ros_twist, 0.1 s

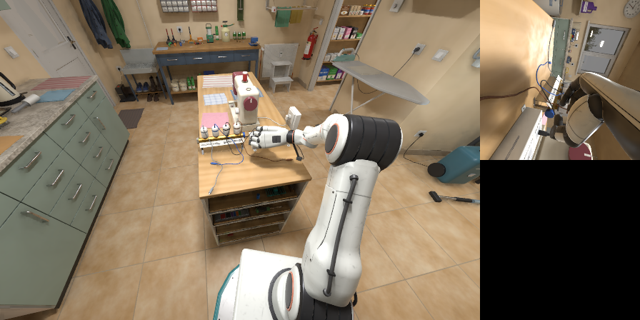R 724 182 107, 72 51 -47, -53 84 11, 12, tips 24 43 154, 25 90 156, 8 61 105, -14 57 94, -31 55 84. Camera 21 169 686, 67 10 -74, 16 -99 0

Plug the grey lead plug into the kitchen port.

twist: {linear: {x: -0.115, y: 0.016, z: 0.017}, angular: {x: -0.11, y: 0.49, z: -0.25}}
gripper: {position: 0.012}
thumb: {thumb_x: 0.000, thumb_y: 0.000, thumb_z: 0.000}
index: {index_x: 0.000, index_y: 0.000, index_z: 0.000}
middle: {middle_x: 0.000, middle_y: 0.000, middle_z: 0.000}
ring: {ring_x: 0.000, ring_y: 0.000, ring_z: 0.000}
little: {little_x: 0.000, little_y: 0.000, little_z: 0.000}
